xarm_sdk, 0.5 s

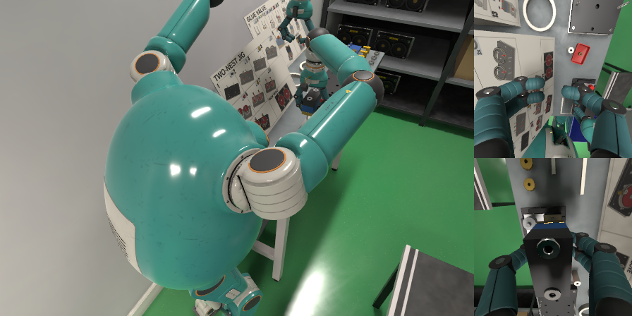R 497 83 968, 0 -4 -100, -38 92 -4, 32, tips 0 -26 146, 12 23 146, -12 23 146. L 587 264 1110, -1 0 -100, 37 -93 0, 23, tips 0 21 129, 12 -19 130, -12 -19 130. Base. Camera -222 -502 1619, 40 59 -70, 80 -60 -4
right.set_servo_cartesian([497.4, 83.0, 968.1, -177.9, -0.7, -157.7])
right.set_gripper_position(214)
right.move_thumb(0.0, -25.8, 145.7)
right.move_index(11.5, 23.1, 146.1)
right.move_middle(-11.5, 23.0, 145.6)
left.set_servo_cartesian([586.7, 264.1, 1110.3, -179.9, 0.9, 21.9])
left.set_gripper_position(153)
left.move_thumb(0.0, 20.7, 129.2)
left.move_index(11.5, -19.0, 130.2)
left.move_middle(-11.5, -19.2, 130.3)
base.move(0.0, 0.0, 0.0)

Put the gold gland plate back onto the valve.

right.set_servo_cartesian([495.7, 83.5, 966.0, -177.9, 0.8, -157.7])
right.set_gripper_position(112)
right.move_thumb(0.0, 1.2, 134.7)
right.move_index(11.5, 2.9, 138.9)
right.move_middle(-11.5, 1.2, 137.2)
left.set_servo_cartesian([586.3, 264.1, 1110.6, -180.0, 0.9, 21.9])
left.set_gripper_position(149)
left.move_thumb(0.0, 20.8, 129.2)
left.move_index(11.5, -18.9, 130.3)
left.move_middle(-11.5, -19.1, 130.4)
base.move(-0.1, 0.0, 0.0)
